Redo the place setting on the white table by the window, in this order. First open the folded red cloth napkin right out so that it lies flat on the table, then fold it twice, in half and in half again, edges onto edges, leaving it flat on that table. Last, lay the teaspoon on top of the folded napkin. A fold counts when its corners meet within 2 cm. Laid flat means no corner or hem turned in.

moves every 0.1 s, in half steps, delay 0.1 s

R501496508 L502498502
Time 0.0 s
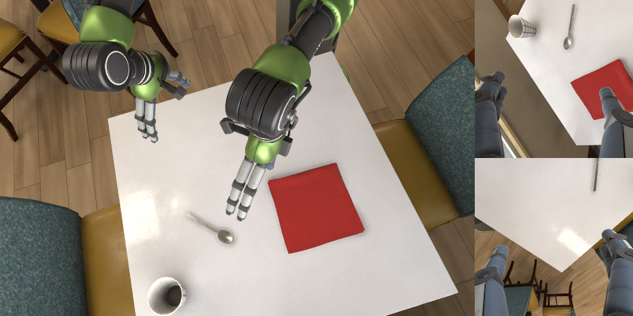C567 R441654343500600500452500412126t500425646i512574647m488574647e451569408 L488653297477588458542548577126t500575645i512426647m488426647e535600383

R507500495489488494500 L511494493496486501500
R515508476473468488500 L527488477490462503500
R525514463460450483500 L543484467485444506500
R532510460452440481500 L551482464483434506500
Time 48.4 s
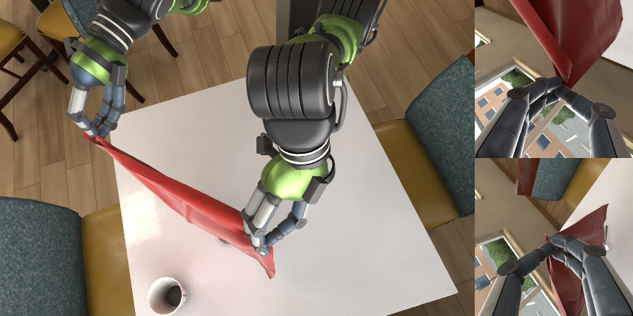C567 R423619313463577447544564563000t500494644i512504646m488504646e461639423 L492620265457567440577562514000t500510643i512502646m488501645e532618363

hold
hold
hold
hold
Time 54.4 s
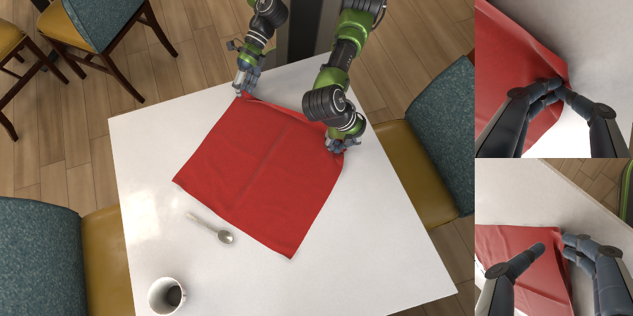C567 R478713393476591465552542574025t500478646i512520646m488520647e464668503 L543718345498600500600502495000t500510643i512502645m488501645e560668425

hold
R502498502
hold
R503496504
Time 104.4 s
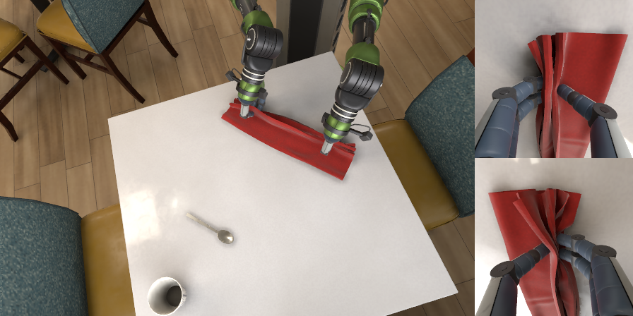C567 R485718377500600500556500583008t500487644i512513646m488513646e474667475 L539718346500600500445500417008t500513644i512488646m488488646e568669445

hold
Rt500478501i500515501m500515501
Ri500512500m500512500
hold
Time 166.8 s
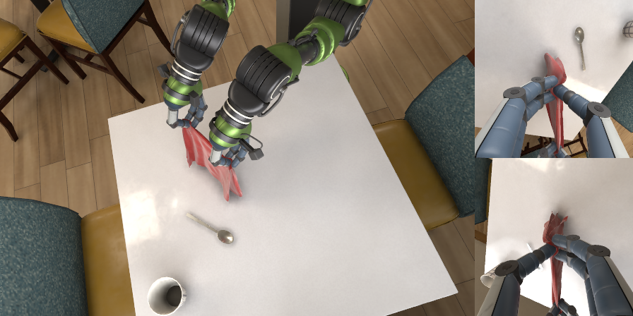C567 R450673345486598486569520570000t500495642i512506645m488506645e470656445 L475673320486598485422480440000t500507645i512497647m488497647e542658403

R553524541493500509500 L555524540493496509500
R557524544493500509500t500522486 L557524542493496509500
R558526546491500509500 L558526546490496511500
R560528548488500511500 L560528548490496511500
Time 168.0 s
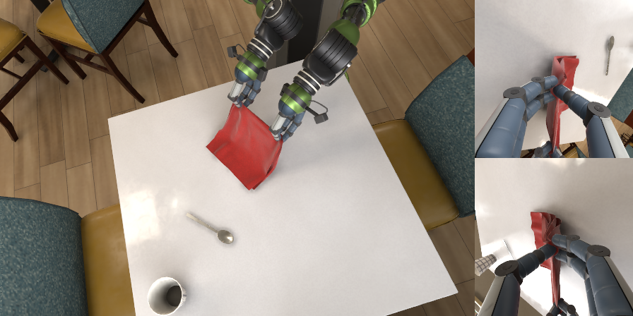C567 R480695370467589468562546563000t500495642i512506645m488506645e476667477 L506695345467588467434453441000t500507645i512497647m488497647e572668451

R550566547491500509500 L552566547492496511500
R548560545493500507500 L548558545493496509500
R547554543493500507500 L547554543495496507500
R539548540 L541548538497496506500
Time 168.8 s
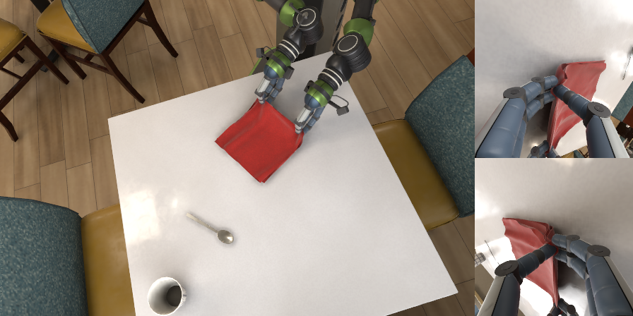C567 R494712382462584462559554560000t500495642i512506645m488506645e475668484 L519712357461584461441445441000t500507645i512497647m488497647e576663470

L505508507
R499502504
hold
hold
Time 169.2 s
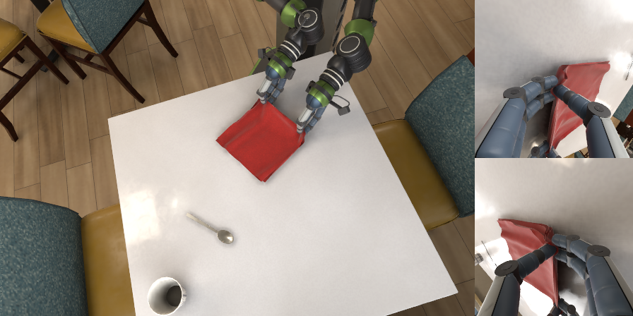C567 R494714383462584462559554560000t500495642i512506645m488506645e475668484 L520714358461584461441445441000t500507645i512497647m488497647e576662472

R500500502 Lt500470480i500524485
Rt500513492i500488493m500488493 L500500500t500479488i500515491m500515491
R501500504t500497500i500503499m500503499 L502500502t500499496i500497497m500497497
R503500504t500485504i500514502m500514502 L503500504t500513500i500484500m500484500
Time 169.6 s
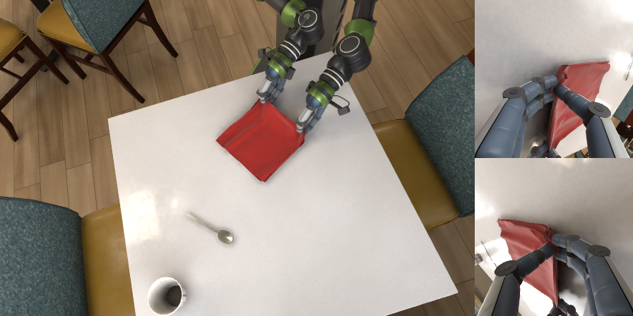C567 R494714383462584462559554560000t500494641i512507644m488507645e475668484 L520714358461584461441445441000t500507644i512495646m488495646e576662472

R507500509t500482505i500515503m500515502 L507500509t500516501i500483500m500482500
R511498512500500498500i500512502 L511498512502500498500t500515502i500485501m500485501
R518496519503500494500t500494501i500505501m500505501 L516496518505500495500t500506501i500493501m500494501
R523494523507500491500t500499500m500501500 L514496516i500498501
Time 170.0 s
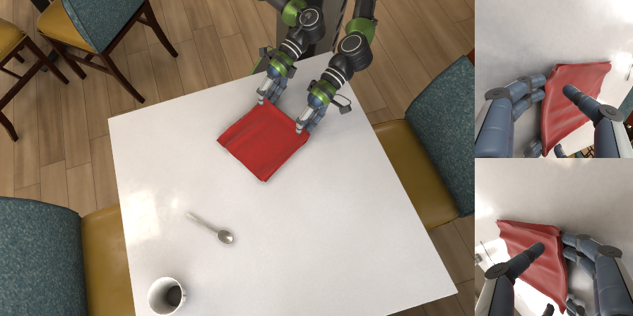C567 R496714385463585463560553560027t500477646i512521647m488521647e475668484 L522714360462584462440447440027t500523645i512479646m488479646e576662473

R519494521
L503498504i500501500
L502498502502500500500
hold
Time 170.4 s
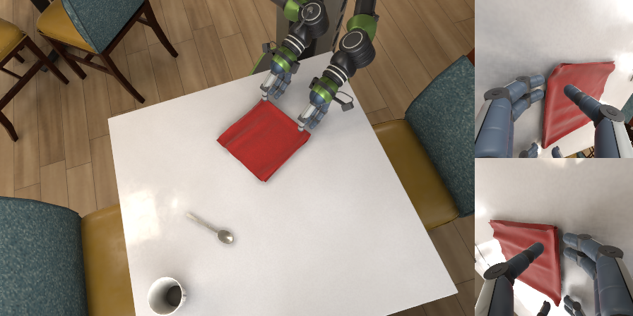C567 R499713387465587465561549562027t500477646i512521647m488521647e475668485 L523713361463585463439448440027t500523645i512479647m488479647e576661474

hold
hold
R494476501509500491500 L492480497510500489500
R490454503517502482500 L487464490519500478500
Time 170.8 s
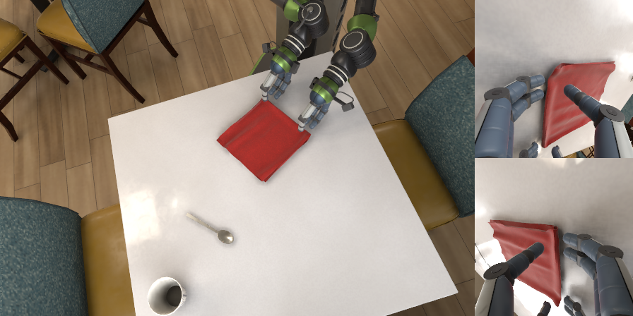C567 R498712387466588467562548562027t500477646i512521647m488521647e475668485 L523713361464587465439450439027t500523645i512479647m488479647e576661474

R481434506517502478500 L484464482526500471500
R472430510515502482500 L485480476528498469500
R458424514508502487500 L484498472530498470500
R443420519503502490500 L482508469528498469500
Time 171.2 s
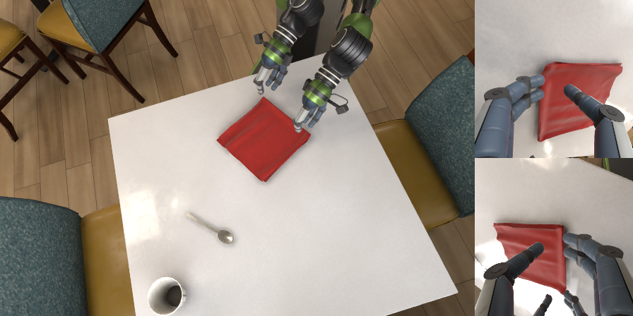C567 R494701389476594475567534566027t500477646i512521647m488521647e473668486 L520709357480596480432472432027t500523645i512479647m488479647e575666460

R426418522501502494500 L485516476524498475500
R414416525501502496500 L488518484517500482500
R406414526499502496500 L493522493510500489500
R402416527499502496500 L496524497505500495500
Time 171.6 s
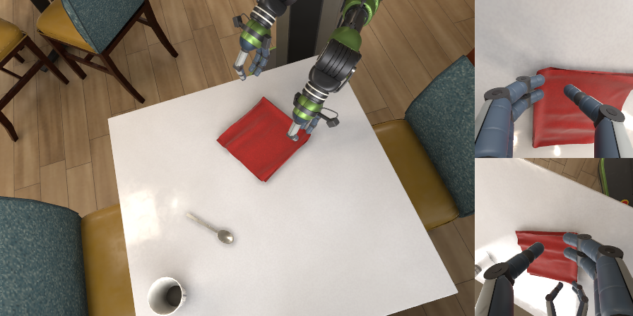C567 R482688392480595476569531565027t500477646i512521647m488521647e471669489 L518712354492599491430488430027t500523645i512479647m488479647e571668450

R402418523499502496500 L498528500503500496500
R406420522499502496500 L500530502502500498500
R407422518499502496500 L500522502
R407424516501502496500
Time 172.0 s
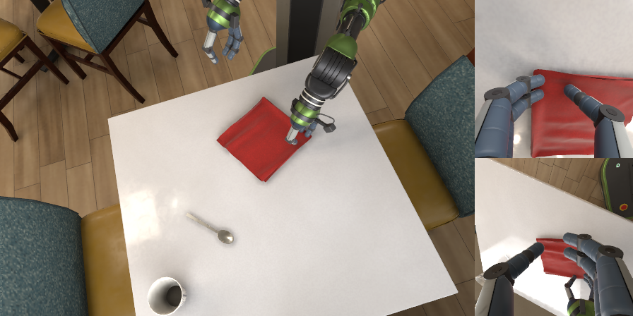C567 R463672396484596476571529564027t500477646i512521647m488521647e469669492 L518717354494600494430491429026t500523645i512479646m488479646e570668447

R405424514501502496500
R406426512501504496500 L500502500
R404428509504504497500 L500488500500500498500
R408432508508506497500 L500470500502500498500
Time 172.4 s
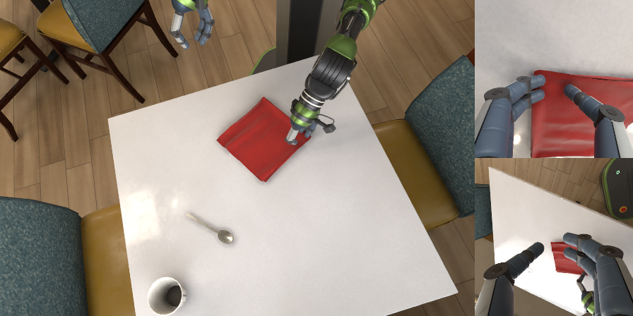C567 R446659397486596477573526563027t500477646i512521647m488521647e469668485 L518717354495600494430492429026t500523645i512480646m488479647e570668447

R434452507 L496450497502500498500
R467474506504504499500 L493436495503500496500
R493492505502502500500 L483424488505500495500
L473414478505500495500
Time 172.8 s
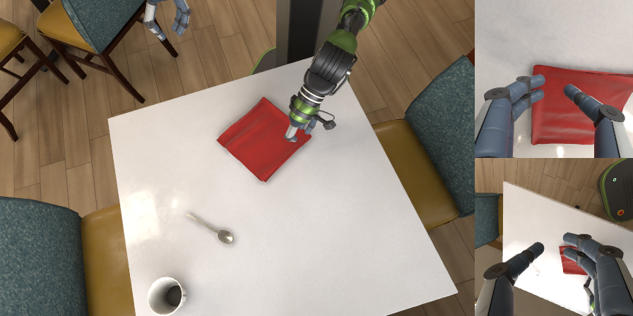C567 R438653398487597480575523562027t500477646i512521647m488521647e467667476 L517707352497600496430495429027t500523645i512479647m488479647e569669443

L460404466507500495500
R500500500 L453404461507500495500
L466430471505500495500
hold
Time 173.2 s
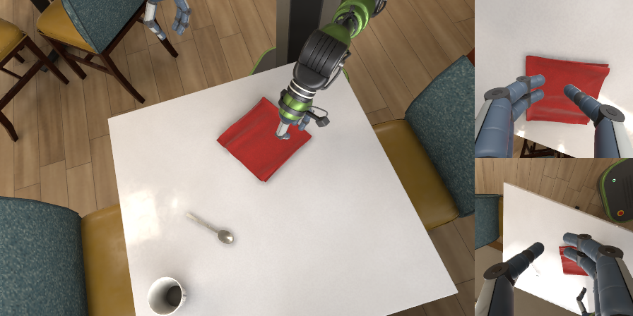C567 R438653398487597481575523562027t500477646i512521647m488521647e467667476 L510692346500600499430499429027t500523645i512479647m488479647e561668429

L496490499
L502496502
hold
hold
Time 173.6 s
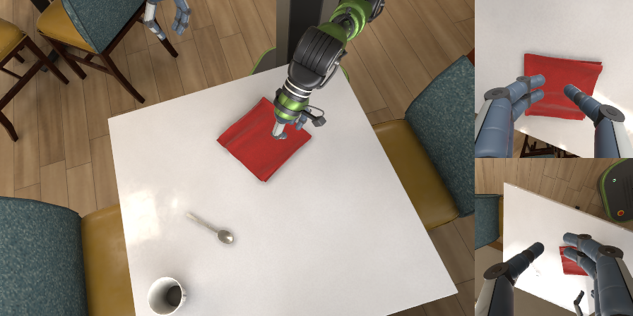C567 R438653398487597480575523562027t500477646i512521647m488521647e467667476 L509690346500600500430500429027t500523645i512479647m488479647e560668428

hold
R500500500 L500500500
hold
hold
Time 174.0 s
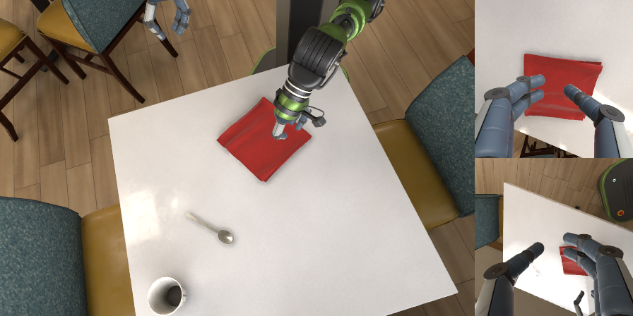C567 R438653398487597481575523562027t500477646i512521647m488521647e467667476 L509690346500600500429500429027t500523645i512479647m488479647e560668428

R502500502
hold
hold
Lt500502501i500497501m500498501
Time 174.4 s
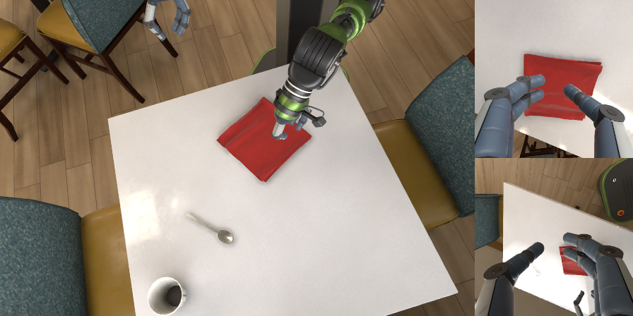C567 R438653398487597480575523562027t500477646i512521647m488521647e467667476 L509690346500600500429500429027t500523645i512479647m488479647e560668428

Lt500515505i500485504m500485504
Lt500532505i500467504m500466504
Lt500542500i500456500m500460500
Lt500537495i500466496m500463495
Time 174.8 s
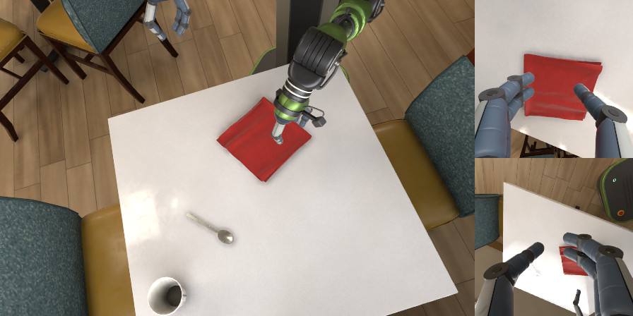C567 R438653398487597481575523562027t500477646i512521647m488521647e467667476 L509690346500600500429500429072t500545651i512456652m488456652e560668428

Li500478495m500477495
hold
hold
hold
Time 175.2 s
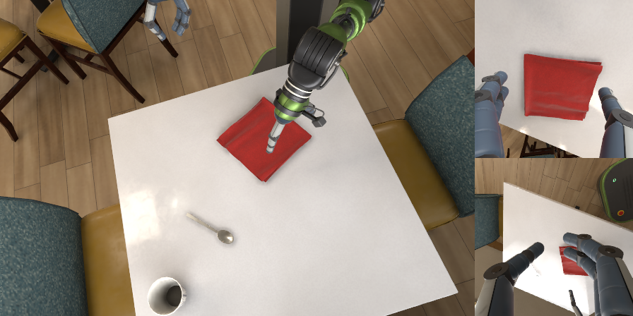C567 R438653398487597481575523562027t500477646i512521647m488521647e467667476 L509690346500600500430500429126t500574646i512428647m488427647e560668428

L481492479t500491500i500508500m500508500
L457482456t500488500i500512500m500512500
L435474431t500488500i500511500m500511500
L422468419t500489499i500510499m500510499
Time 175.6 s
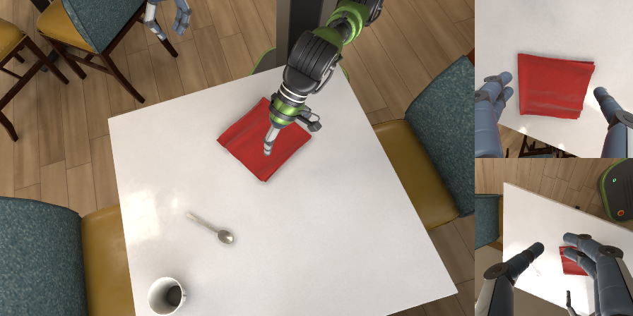C567 R438653398487597480575523562027t500477646i512521647m488521647e467667476 L505689341501600500429500429111t500565646i512437647m488436647e558667424

L415466412500498502500t500489500i500511500m500511500
L415464410t500488500i500511500m500511500
L415464410t500488499i500512500m500512500
L415464410t500488494i500511495m500511496
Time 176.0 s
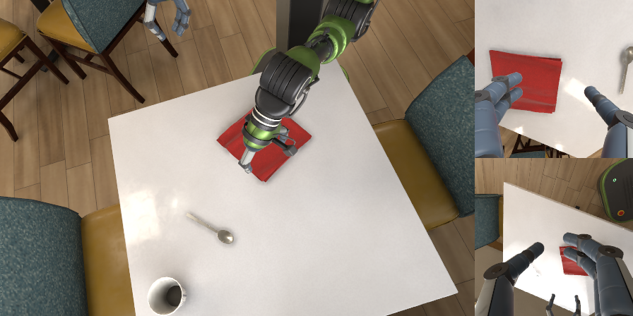C567 R438653398487597480575523562027t500477646i512521647m488521647e467667476 L489683323500600500430501428080t500549645i512451647m488451647e544659403

L413464410t500488488i500512490m500511491
L415464410t500487486i500513485m500513485
L415464410t500489490i500511489m500511488
L415464412t500489495i500510494m500511493
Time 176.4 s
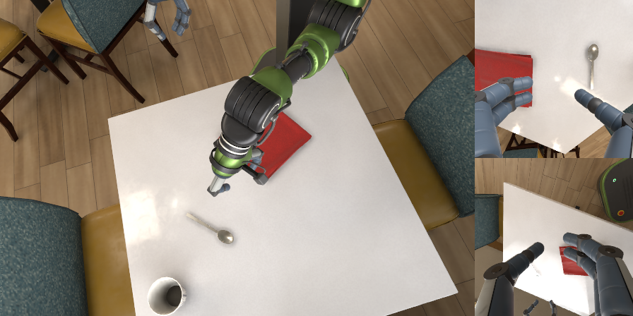C567 R438653398487597481575523562027t500477646i512521647m488521647e467667476 L474677306500600501430501428047t500532631i512469633m488468633e532646387

L419466414498498502500t500490498i500510498m500510498
L426468421t500494499i500506499m500511499
L438472433t500494500i500506500m500506500
L451478447t500499500i500501500m500500499
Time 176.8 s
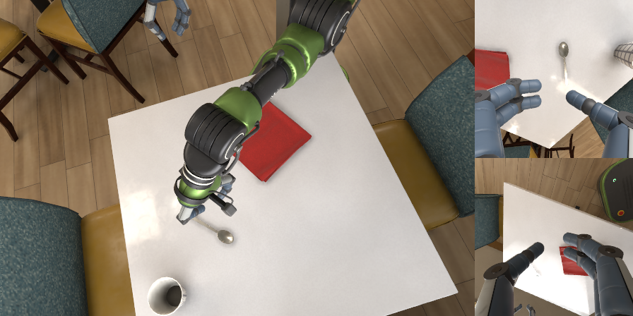C567 R438653398487597480575523562027t500477646i512521647m488521647e467667477 L460672291500600501431501428027t500523630i512477631m488479631e521627374

L472486468t500495498i500504499m500502499
L488492486t500498500i500503500m500502500
Lt500496498i500503498m500503499
L502498502500500500500t500493497i500506498m500506498
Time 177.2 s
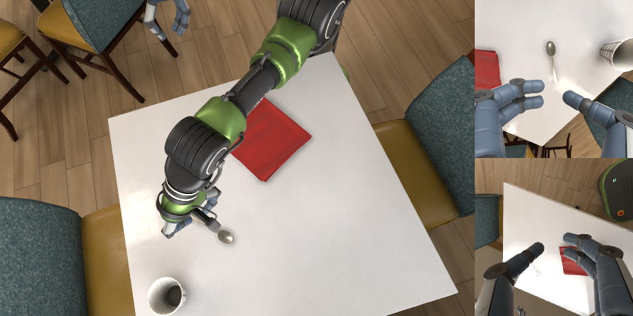C567 R438653398487597480575523562027t500477646i512521647m488521647e467667477 L456670287500600500431500428021t500519629i512481630m488481630e518619371

Lt500500501i500501501m500501501
Li500499501m500499501
Lt500504502i500498501
hold
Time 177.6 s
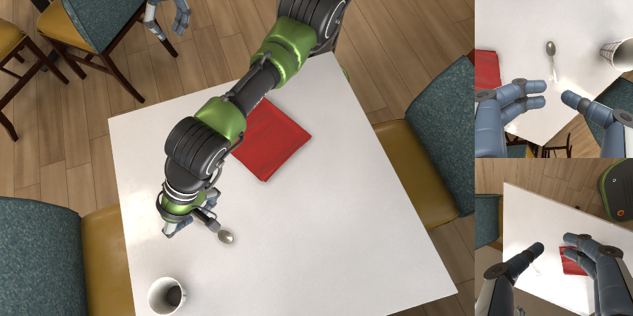C567 R438653398487597481575523562027t500477646i512521647m488521647e467667477 L456670287500600500431500428019t500518629i512482630m488482630e518619371

hold
L503498504
L503496504
L503496504
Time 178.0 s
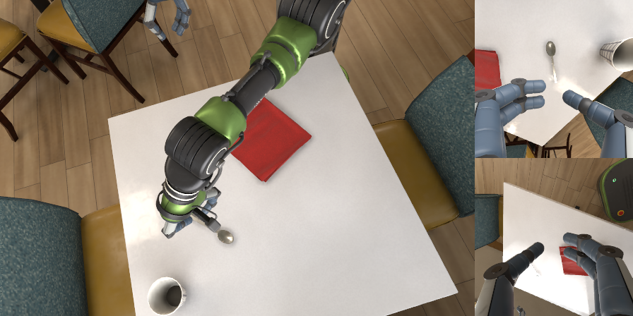C567 R438653398487597480575523562027t500477646i512521647m488521647e467667477 L456670287500600500431500428021t500520629i512482630m488482630e518619371

hold
hold
hold
R502502502 L502500502
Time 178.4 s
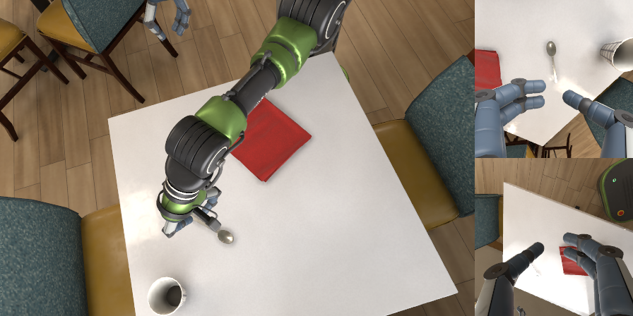C567 R438653398487597480575523562027t500477646i512521647m488521647e467667477 L457670287500600500431500428021t500520629i512482630m488482630e519620371

R502510502e498510498 L502510502e498508498
R502524502e499524496 L502522502e498522498
R500538500e499540494 L501538504e498538498
R500550500e500548500 L502550502e498544498
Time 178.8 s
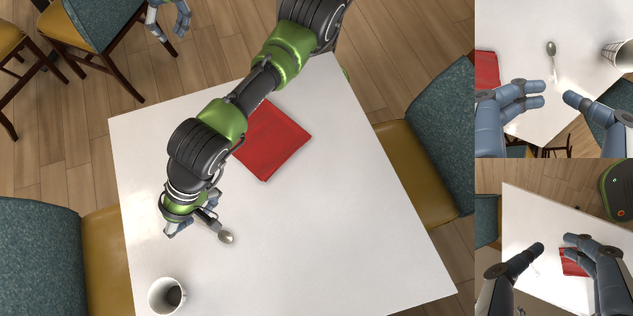C567 R438657398487597481575523562027t500477646i512521647m488521647e467671477 L457673287500600500431500428021t500520629i512482630m488482630e519623371

R500562500e501552508 L502562502e498548498
R502560502e501552506 L502558502e498548498
R502556502e499552504 L502556502e498548498
R502550502e500552500 L502550502e498546498
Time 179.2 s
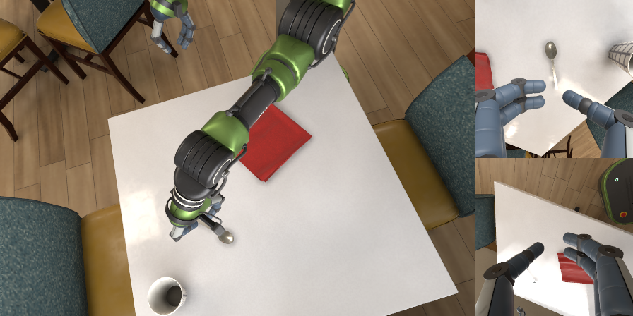C567 R438668398487597481575523562027t500477646i512521647m488521647e467680478 L457684287500600500431500428021t500520629i512482630m488481630e519632371

R502548502e499550496 L502548502e498546498
R502548502e499550496 L502546502e498546498
R500548502e499550496 L500546502e498546498
R500548502e499550496 L502548502e498546498
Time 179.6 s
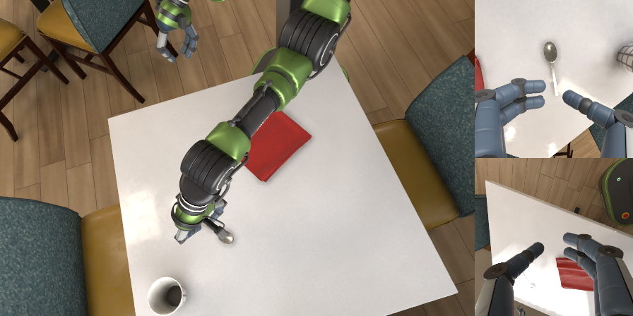C567 R438677398487597481575523562027t500477646i512521647m488521647e467689478 L457693287500600500431500428021t500520629i512482630m488481630e519642371

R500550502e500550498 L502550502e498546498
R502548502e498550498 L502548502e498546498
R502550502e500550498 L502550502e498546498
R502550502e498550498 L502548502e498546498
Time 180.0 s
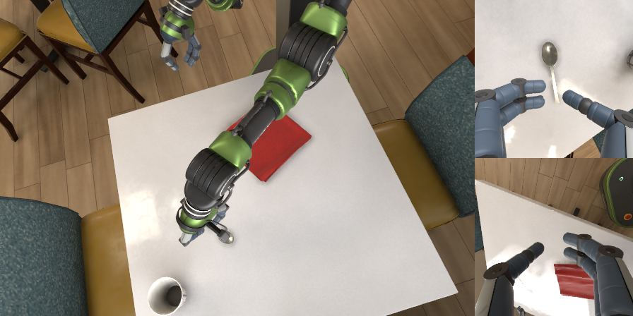C567 R438684398487597480575523562027t500477646i512521647m488521647e467696478 L457701287500600500431500428021t500520629i512482630m488481630e519648371

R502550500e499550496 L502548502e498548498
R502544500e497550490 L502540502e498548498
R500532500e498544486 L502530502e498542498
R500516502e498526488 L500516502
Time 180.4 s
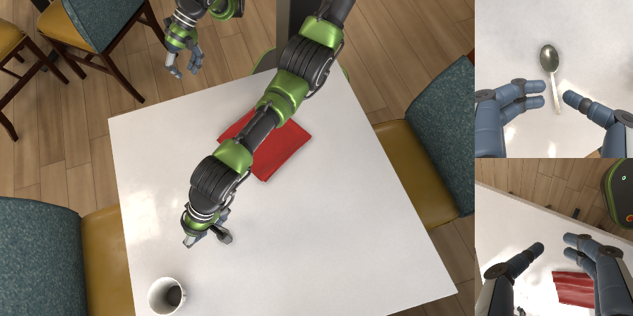C567 R438693398487597480575523562027t500477646i512521647m488521647e467705478 L457709287500600500431500428021t500520629i512482630m488481630e519657371

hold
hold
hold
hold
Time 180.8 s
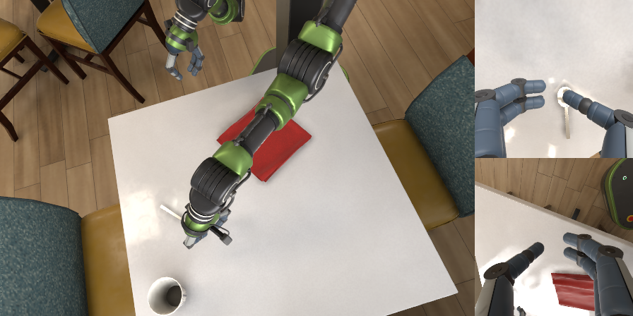C567 R438694398487597480575523562027t500477646i512521647m488521647e467709476 L456711287500600500431500428021t500520629i512482630m488481630e518660371

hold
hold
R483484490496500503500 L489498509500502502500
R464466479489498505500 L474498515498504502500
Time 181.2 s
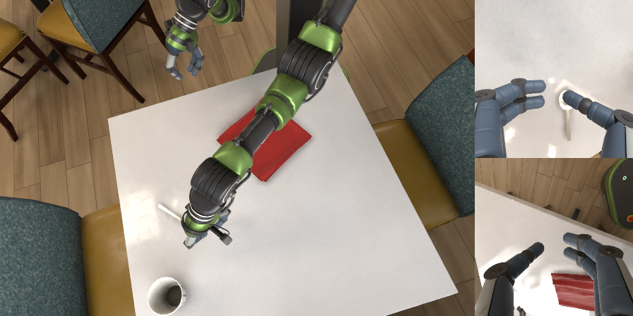C567 R437694397486597480575523562027t500477646i512521647m488521647e467709476 L456711288500600500431500428021t500520629i512482630m488481630e518660371

R450454469485498506500 L459500521498506502500
R444452468485498506500 L451500522497508504500
R444452468485498508500 L446498523497508504500
R446450468485500508500 L444498523496508503500
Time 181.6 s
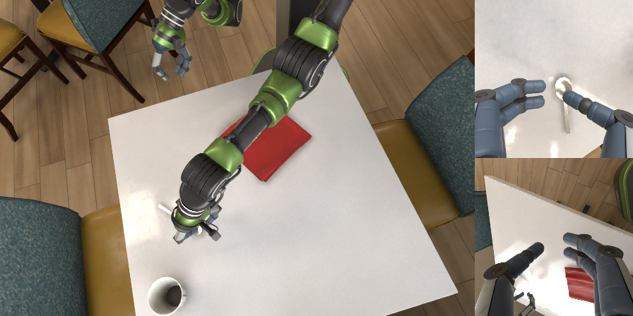C567 R429687392484595473573530561027t500477646i512521647m488521647e465707471 L449711290499600499428498431021t500520629i512482630m488481630e516659372

R446450468485500508500 L446498525496508503500
R446450467485500508500 L453500522497508504500
R446452467485498508500 L459498519497508504500
R450454469485498508500 L470498516
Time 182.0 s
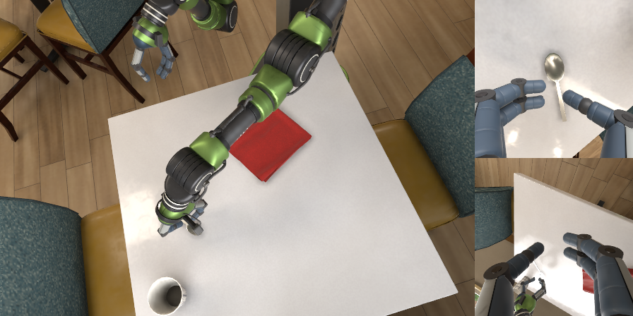C567 R419678386480591464571539558027t500477646i512521647m488521647e460705463 L439711294497600497425496434021t500520629i512482630m488481630e511655373

R464468479 L482498512
hold
hold
hold
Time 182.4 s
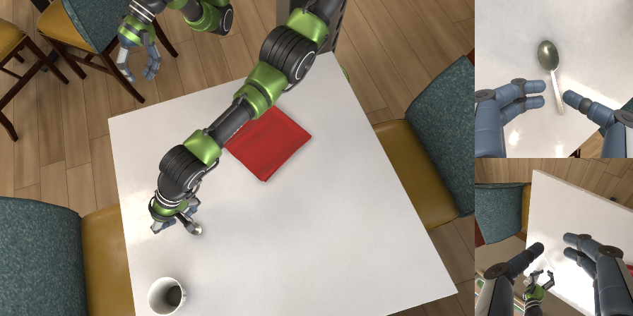C567 R413673382478589459570544557027t500477646i512521647m488521647e456703459 L436711295496600497424495435021t500520629i512482630m488481630e509652373

hold
R502498502
hold
R504496503
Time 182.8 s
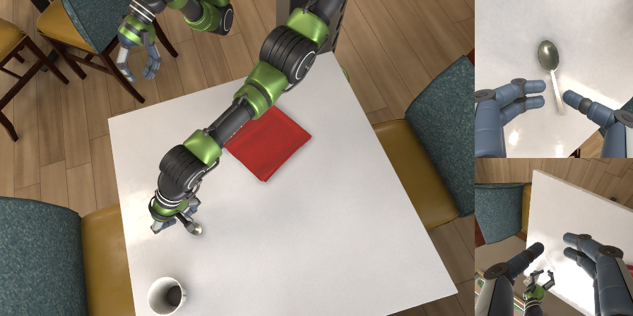C567 R413673382478588459570544557027t500477646i512521647m488521647e456703459 L436711295496600497424495435021t500520629i512482630m488481630e509652373

hold
hold
hold
L502498502
